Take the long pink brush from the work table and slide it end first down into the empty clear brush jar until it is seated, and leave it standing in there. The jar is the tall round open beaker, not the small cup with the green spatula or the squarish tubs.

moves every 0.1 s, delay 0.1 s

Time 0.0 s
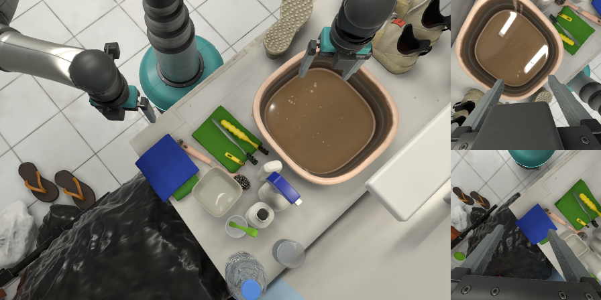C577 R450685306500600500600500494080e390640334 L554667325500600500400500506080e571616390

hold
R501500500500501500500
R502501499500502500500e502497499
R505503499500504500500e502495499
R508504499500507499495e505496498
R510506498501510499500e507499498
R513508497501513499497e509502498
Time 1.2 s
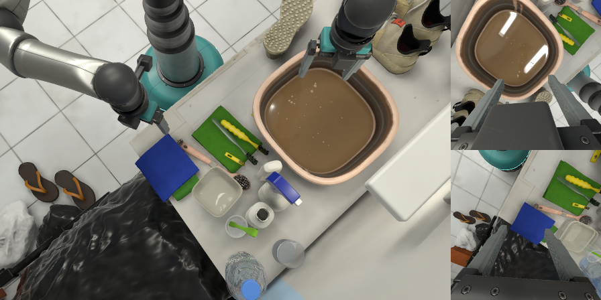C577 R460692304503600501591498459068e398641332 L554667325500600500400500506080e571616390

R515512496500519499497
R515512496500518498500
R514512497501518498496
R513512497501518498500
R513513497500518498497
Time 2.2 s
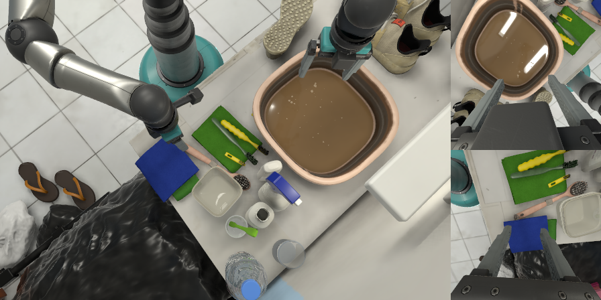C577 R475706299509600500540496409048e411650332 L554667325500600500400500506080e571616390

R509514497500518498497
R509513497501518499500
R509513498501518498497
R507514497500518498500
R506514497500518499496
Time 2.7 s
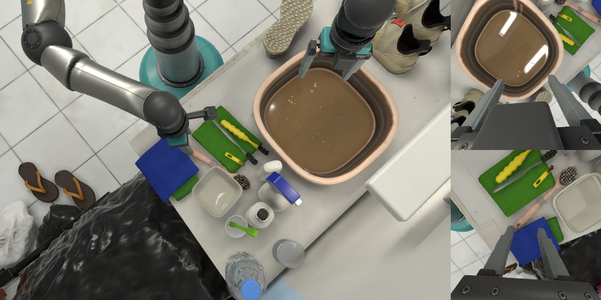C577 R480712298512599498510496401042e414653333 L554667325500600500400500506080e571616390

R507514497501518499500
R506513497501518498497
R505514498500519498500
R504514498500519498497
R504514498500517499500
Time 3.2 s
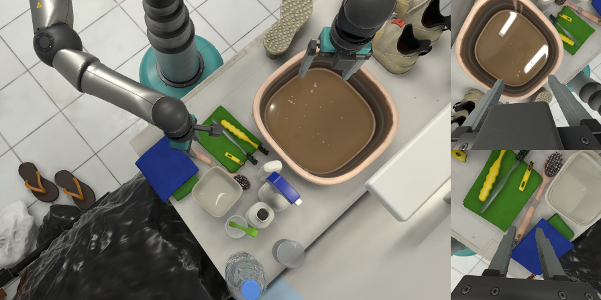C577 R483721297513599494472498404032e418658336 L554667325500600500400500506080e571616390

R504513498501516499500
R503511498500513499500
R502509499500511499500
R501506499500508499500
R500503499500505499497
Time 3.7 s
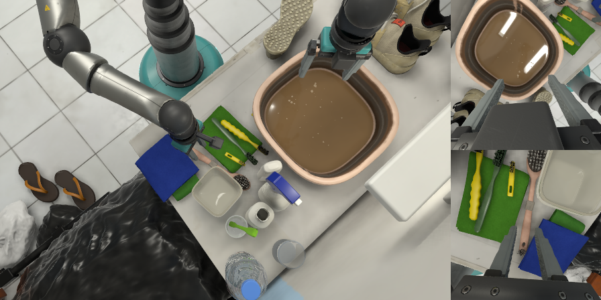C577 R485727296513599492448500414032e420661337 L554667325500600500400500506080e571616390

R500502500500502500497
hold
R500500500500500500500
hold
R500500500
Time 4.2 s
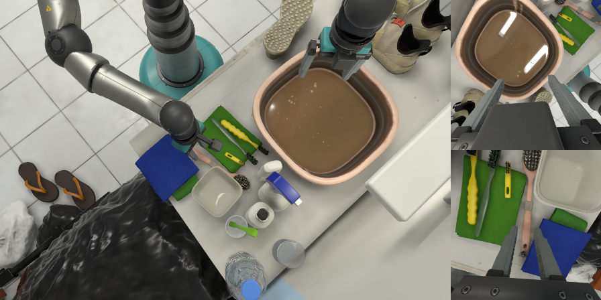C577 R484727296513599491446500416029e420662337 L554667325500600500400500506080e571616390

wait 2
R500502500
R500504499
R499508499
R499511499
R500515498
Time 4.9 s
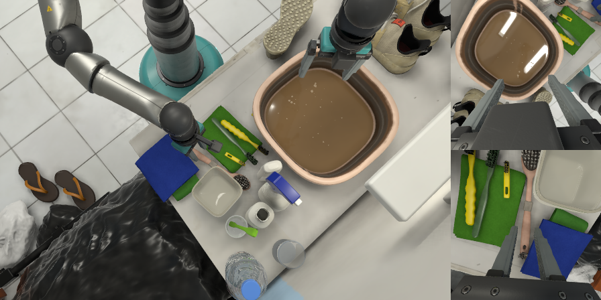C577 R484729295513599491446500416029e421662338 L554667325500600500400500506080e571616390

R501518497
R501518498
R501515498
R501511498
R501507499
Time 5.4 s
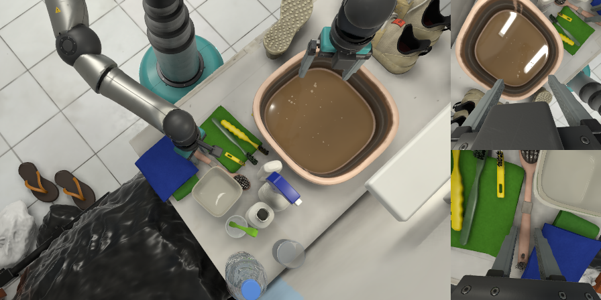C577 R485739294513599491446500416029e425665340 L554667325500600500400500506080e571616390

hold
R501502500
R501502500500500500471
hold
hold
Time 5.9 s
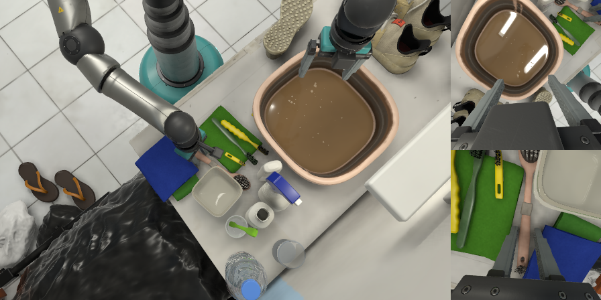C577 R485739294513599492446500416019e426666340 L554667325500600500400500506080e571616390

hold
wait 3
R499501499
R500499500
R500496500
R501493502
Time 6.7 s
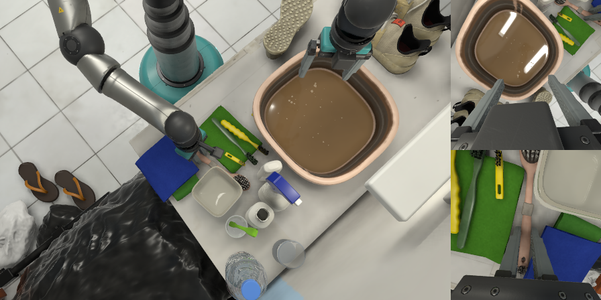C577 R485739294513599491446500416017e425665340 L554667325500600500400500506080e571616390

R502490503
R503487504
R503484504
R503481505
R504479505
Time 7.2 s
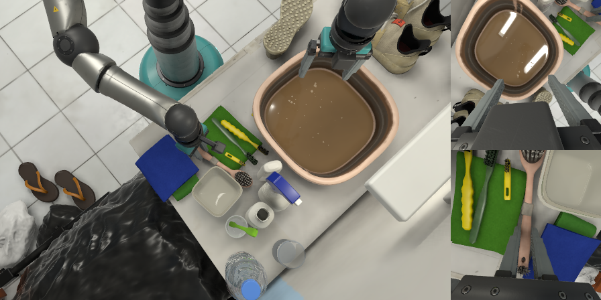C577 R486733296513599491446500416017e423664339 L554667325500600500400500506080e571616390

R503477505
R502478504e496494497
R501481502e498496498
R501484500
R500489500
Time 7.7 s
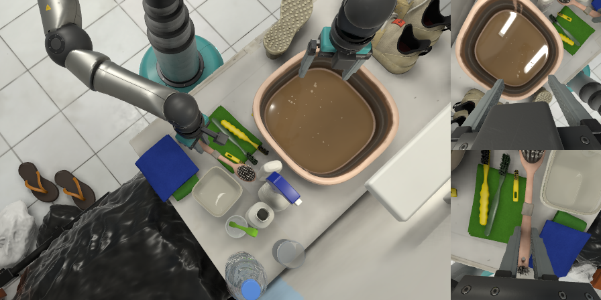C577 R488720298513599491446500416017e421660336 L554667325500600500400500506080e571616390

R500493500
hold
hold
hold
R500499501499500499500
R500497501499500498500
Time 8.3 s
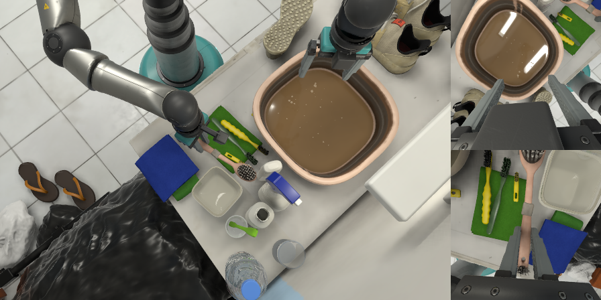C577 R488719298513599491446500416017e420659336 L554667325500600500400500506080e571616390

R499495500498500496500
R499492499496500493500
R498489499495500491500
R498487499494499489500
R498485498492499487500
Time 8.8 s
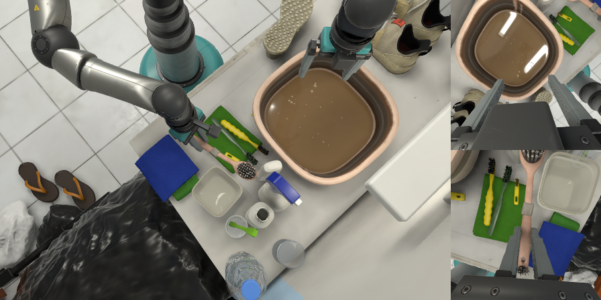C577 R487715298523596486446500416017e413660336 L554667325500600500400500506080e571616390

R497483498491499486500
R497481498491500485500
R498481498491500484500
R498482497491499484500
R498482497490499484500
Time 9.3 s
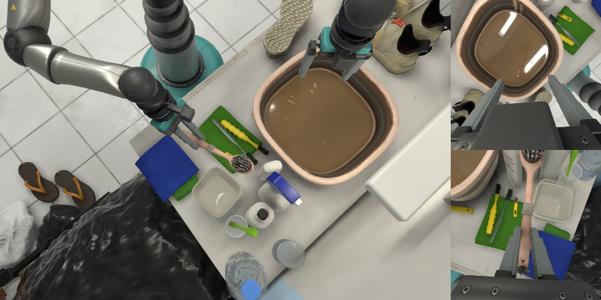C577 R486706297547583471447501415017e396665340 L554667325500600500400500506080e571616390

R498482497490499484500
R499483497490499484500
R499483496490499484500
R498483496491500484500
R498483496491500484500
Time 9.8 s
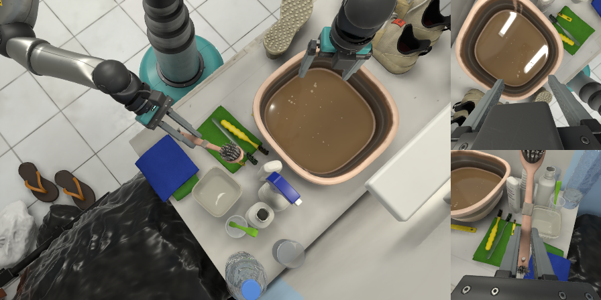C577 R485696295570559459449501414017e383672348 L554667325500600500400500506080e571616390

R499483496490499484500
R499483495490499484500
R498484495490500485500
R499485495491500485500
R499485495491499485500
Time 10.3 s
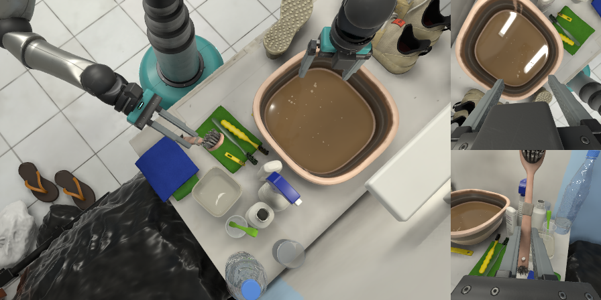C577 R484686293584525452450501414017e377678358 L554667325500600500400500506080e571616390

R499486495491499486500
R499488495492500488500
R499491497494500490500
R500493498496500492500
R499495498497500495500
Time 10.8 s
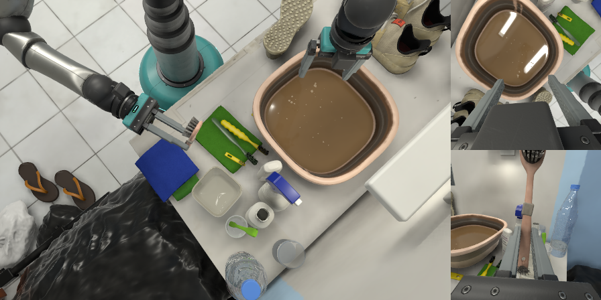C577 R484680290587500451451500413017e376678358 L554667325500600500400500506080e571616390

hold
R500499499499500499500
hold
hold
hold
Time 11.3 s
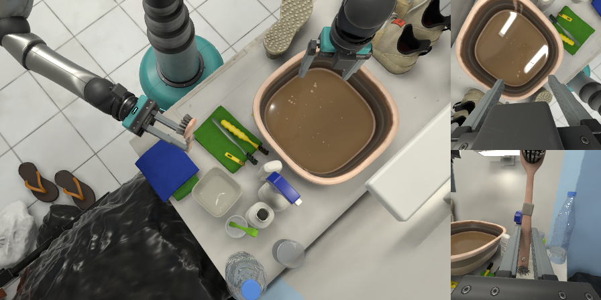C577 R483679290587494451451500413017e376677358 L554667325500600500400500506080e571616390

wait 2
L499500499499499501500
L498501498498499503500
L497501497497499504500
L497501496497499504500
L495501494497499504500e502511500
L492500493496499505500e502514498
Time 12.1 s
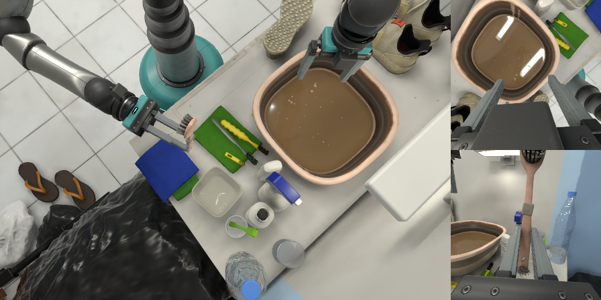C577 R483679290587494451451500413017e376677358 L552668323494600495400494504080e572620391

L490500491495499506500e502516498
L488499489495500507500e502517497
L485499487495501508500e501518494
L482497485494502507500e500518491
Re500500500 L479495484494502507500e499517488
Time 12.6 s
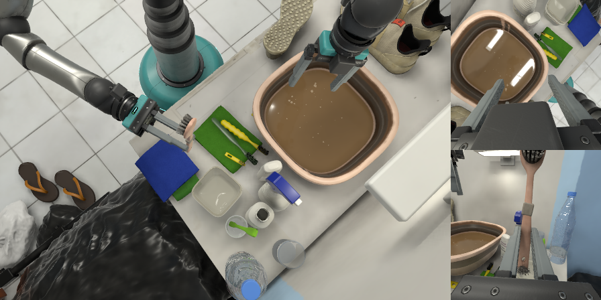C577 R483679290587494451451500413017e376677358 L547668318483598487401484504080e573628389

L477492482494503507500e499516485
L472489479493505507500e497515481
L470487479493506506500e496510480
L469484480492506505500e494505478
L468481481492506504500e493505478
